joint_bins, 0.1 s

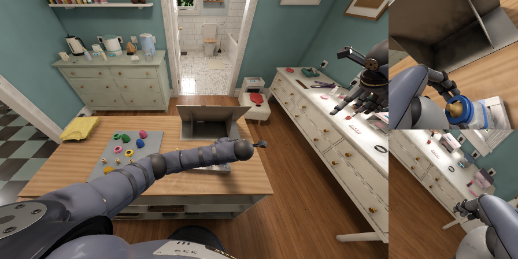R joints 103 56 -92 83 59 -100 85, 604 -453 405, 0 0 -100, 43 -90 0, 96, tips 15 -12 123, 21 106 124, 4 106 125, -13 107 122, -28 104 102. L joints 46 -1 -69 89 4 -108 89, 503 -62 142, 1 0 -100, -91 -42 -1, 41, tips 15 -17 125, 24 -73 126, 6 -72 125, -10 -43 56, -22 -42 51. Torso joints 845. Base. Camera 128 16 705, 66 14 -74, 20 -98 0

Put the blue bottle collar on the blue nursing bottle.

128 128 128 128 128 128 128 255 128 128 128 128 128 128 128 128 128 128 128 128 128 128 128 127 128 128 127 127 129 128 69 128 128 128 128 128 128 128 128 128 128 128 128 128 128 128 128 128 128 128
